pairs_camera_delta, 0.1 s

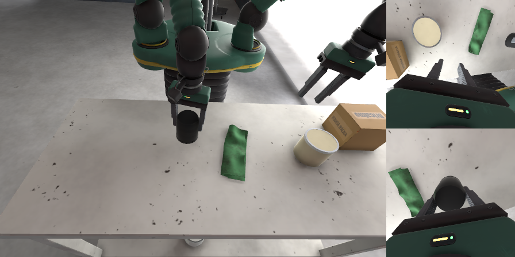R -17 -16 596, -6 67 74, -97 -22 12, 74. L 365 -103 557, -24 61 75, -94 -34 -2, 45. Base. Camera 531, 4 -67 -74

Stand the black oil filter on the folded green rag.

R: position x=+49 y=+8 z=-6 rotation rx=-0.2 ry=+0.3 rz=-0.3 grip=-10 | L: position x=+0 y=+0 z=+0
